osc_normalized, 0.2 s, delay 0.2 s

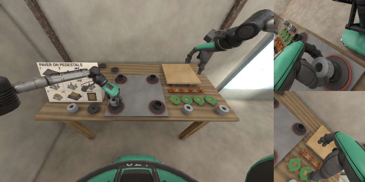R 511 -290 324, 0 0 -100, 98 18 0, 84, tips 15 -3 125, 24 96 126, 6 97 125, -10 40 66, -21 40 59. L 465 151 83, 0 -1 -100, 40 92 0, 50, tips 14 -9 124, 23 -73 125, 7 -75 125, -11 -43 56, -22 -42 50. Base. Head 0 45. Camera 106 0 588, 66 0 -75, 0 -100 0

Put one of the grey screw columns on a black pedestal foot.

[0.000, 0.000, 0.000, 0.000, 0.000, 0.000, -0.76, 0.000, 0.000, 0.000, 0.000, 0.000, 0.000, 0.000, 0.000, 0.000, 0.000, 0.000, 0.000, 0.000, 0.000, 0.000, -0.003, 0.004, -0.002, -0.002, -0.002, -0.214, 0.27, 0.000, 0.000, 0.000, 0.000, 0.000, 0.000, 0.000, 0.000, 0.000, 0.000, 0.000, 0.000, 0.000, 0.000, 0.000, 0.000, 0.000, 0.000, 0.000, 0.000]
